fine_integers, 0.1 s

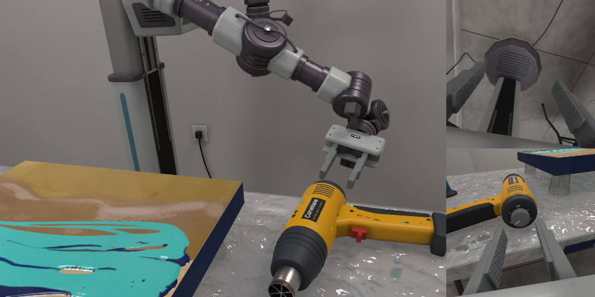R 560 -421 805, -22 -95 -20, -96 18 19, 42. L 309 -1 921, 0 0 -100, 0 -100 0, 104. Camera 609 -1075 1169, -35 84 -41, 94 34 -9
56011,-42119,80468,12894,-13310,8174,4213,30900,-129,92068,-31396,-5,37,10400

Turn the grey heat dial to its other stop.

55462,-43705,79778,12427,-12199,9188,4214,30898,-124,92067,-31403,-6,20,10400
